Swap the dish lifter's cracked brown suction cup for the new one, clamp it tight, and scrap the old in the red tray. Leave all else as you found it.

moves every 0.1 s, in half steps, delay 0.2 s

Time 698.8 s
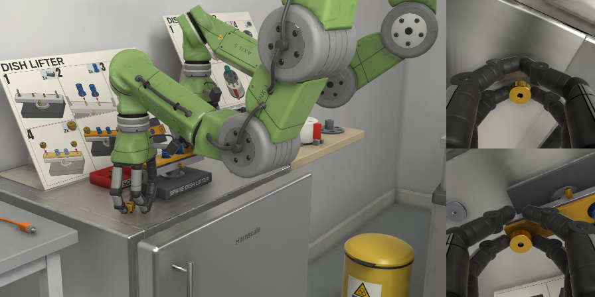C516 R486584562500600500416500446021t518480646i518517646m482521646r482479646e555545538 L459602512501600500471500404000t518504645i518494646m482483646r482517646e515556462

Rt500499500r500500501
Rr500501500
hold
R504498500500482500500
R507500504500454500500e506488501 Le499502502
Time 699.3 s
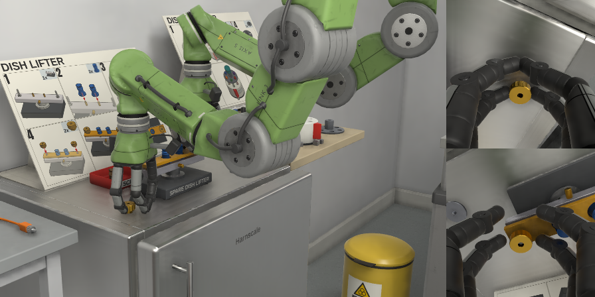C516 R486584562500600500416500446032t518476646i518524646m482525646r482476647e555545539 L459602512501600500471500404000t518504645i518494646m482483646r482517646e515556462

R510500507500426500500
R510498510500406500500
R509500512500394500500
R506500514500390500500
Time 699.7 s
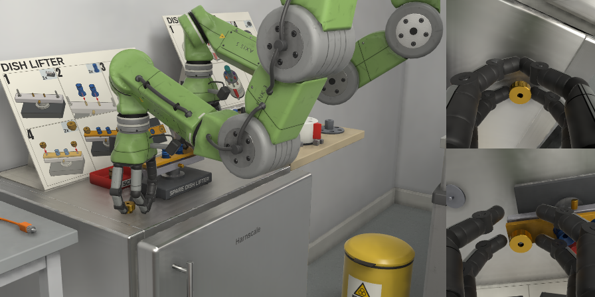C516 R487584564500600500444500417032t518476646i518524646m482524646r482476647e557542539 L459602512500600500471500404000t518504645i518494646m482483646r482517646e515557462

R503498515500388500500
R500498516500388500500
R496498516502390501500
R492498514502390501500
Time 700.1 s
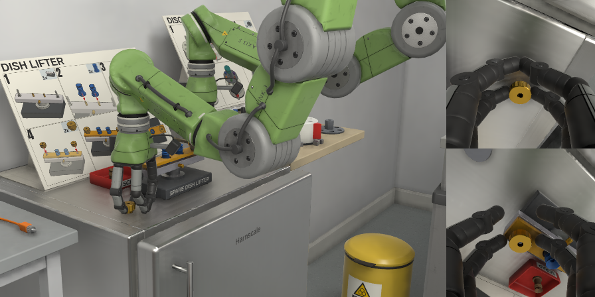C516 R488584567500600500524500403032t518476646i518524646m482524646r482476647e557539540 L459602512501600500471500404000t518504645i518494646m482483646r482517646e515557462

R490498510500390500500
R485498508500390500500
R484498505500388500500
R486498501499388502500
